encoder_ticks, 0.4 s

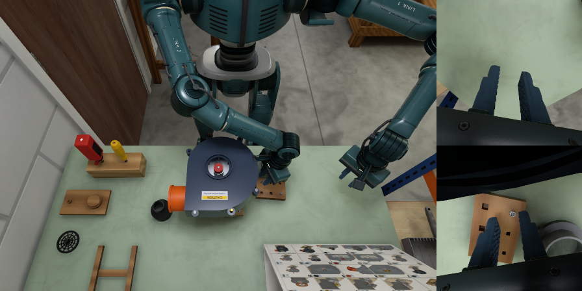R joints 70 -14 -113 60 -104 75 -29, 406 94 830, 6 -17 -98, -94 -34 0, 24. L joints 87 60 -111 97 -95 66 -11, 448 331 922, 0 0 -100, -77 -64 0, 24. Torso joints 494. Base. Camera 736 -60 1635, -50 -1 -87, 0 100 -1
2846,1886,766,2725,865,2897,1721,24,3036,2726,781,3152,968,2803,1920,24,494,0,0,2048

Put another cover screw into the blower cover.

2815,1874,750,2688,853,2875,1711,24,3036,2726,781,3152,968,2803,1920,24,494,0,0,2048
